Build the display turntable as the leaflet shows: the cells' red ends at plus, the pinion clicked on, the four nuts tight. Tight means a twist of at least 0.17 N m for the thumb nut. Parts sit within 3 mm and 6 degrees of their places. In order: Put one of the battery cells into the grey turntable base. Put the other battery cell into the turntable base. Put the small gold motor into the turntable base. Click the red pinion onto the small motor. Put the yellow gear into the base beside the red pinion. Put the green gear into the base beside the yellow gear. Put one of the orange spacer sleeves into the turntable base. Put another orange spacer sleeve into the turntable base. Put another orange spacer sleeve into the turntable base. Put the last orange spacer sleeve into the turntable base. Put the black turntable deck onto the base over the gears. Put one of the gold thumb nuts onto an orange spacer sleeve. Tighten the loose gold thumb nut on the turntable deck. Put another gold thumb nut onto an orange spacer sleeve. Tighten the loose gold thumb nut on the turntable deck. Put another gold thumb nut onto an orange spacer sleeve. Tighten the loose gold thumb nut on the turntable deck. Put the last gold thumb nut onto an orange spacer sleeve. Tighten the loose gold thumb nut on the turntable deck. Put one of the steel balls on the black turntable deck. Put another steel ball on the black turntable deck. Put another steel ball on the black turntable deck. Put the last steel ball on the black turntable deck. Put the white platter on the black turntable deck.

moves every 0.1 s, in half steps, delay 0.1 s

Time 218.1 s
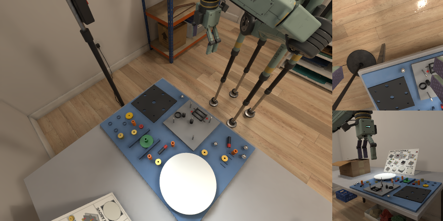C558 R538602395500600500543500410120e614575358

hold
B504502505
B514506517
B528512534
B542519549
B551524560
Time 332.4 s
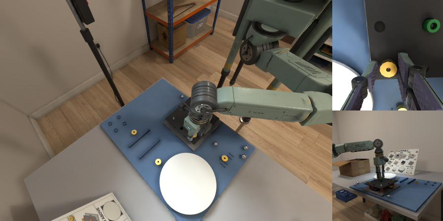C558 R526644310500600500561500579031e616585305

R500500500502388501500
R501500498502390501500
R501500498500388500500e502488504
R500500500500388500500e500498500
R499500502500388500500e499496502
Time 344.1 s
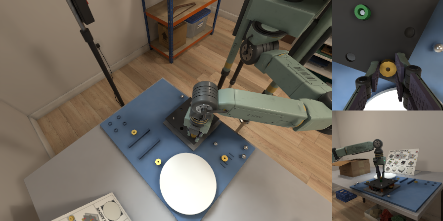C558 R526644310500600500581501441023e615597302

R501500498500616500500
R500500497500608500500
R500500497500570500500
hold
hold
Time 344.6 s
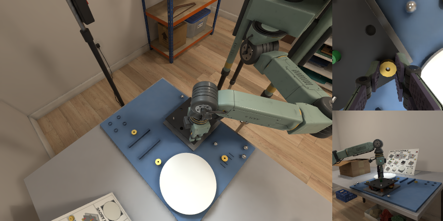C558 R526644310500600500511500401023e614601302

hold
R500500497499478502515
R500498497499452502508
R500500497500420500500
R498500499501400498500
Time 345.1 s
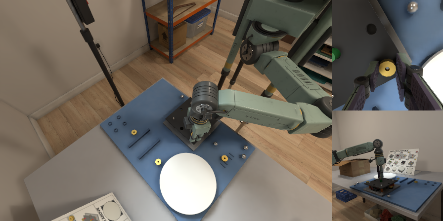C558 R526644309499600500532500405031e615599302

R500500500500388500500
R502498501500388500500
R502500501500386500500
R499500502500388500500
R500500500500388500500
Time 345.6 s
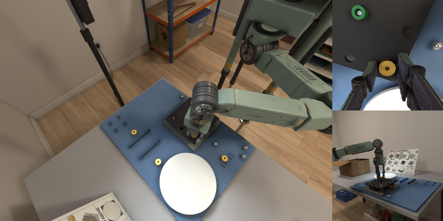C558 R526644309500600500597500474031e615593303

R500500500500390500500
R500500500500388500500
R499498502500388500500
R500498500500388500500
R500500500500386500500
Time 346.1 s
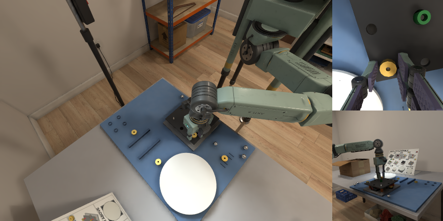C558 R526644310500600500575500567031e616586305

R500502500499390502500
R500500500500388500500
R499500502502388501500
R500498500500386500500e502496501
R500500500500388500500
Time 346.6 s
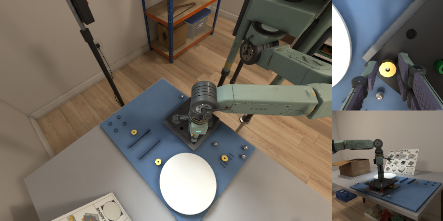C558 R526644310500600500485500599031e616580307

R498500499500388500500e498506499
R500500500500388500500e498506499
R499500502500390500500
R500500500500390500500e501502498
R501500498500388500500e501504498
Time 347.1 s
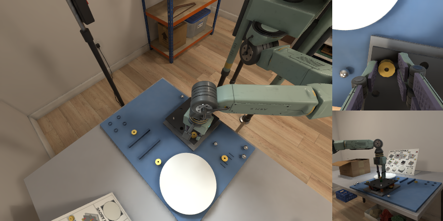C558 R526644310500600500409500542031e616580307

R501500498500388500500e502498501
R501500498500386500500e500502500
R502500501500386500500
R502500501500386500500e499482507
R500498500500388500500
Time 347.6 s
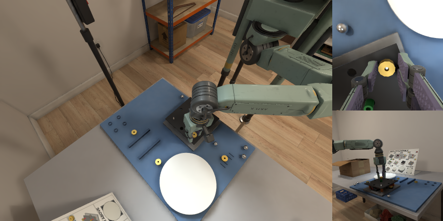C558 R526644310500600500415500447031e616578307

R500498500500394500500e499482507
R501500498500432500500
hold
hold
hold
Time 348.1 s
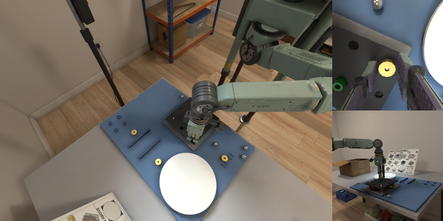C558 R526644309500600500461500408031e616575309

R500500500500506500484
R500500500500518500500
R500500500500554500500
R500500500500590500500
R500500497500610500500e500542484
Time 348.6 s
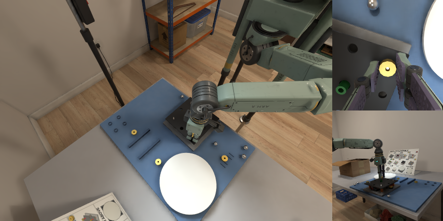C558 R526644310500600500439500421023e616578307

R498502499500616500500
R498500499500616500500
R498500499500616500500
R498500499500614500500
R498498499500614500500
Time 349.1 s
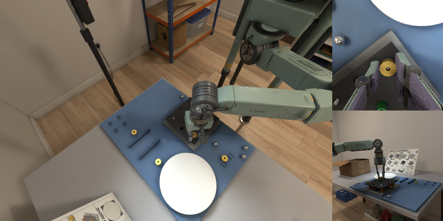C558 R526644310500600500400500509023e616587304

R497498500500618500500
R497498500502616501500e496534492
R497498500502618501500
R497498500502618501500
R499498502500618503500
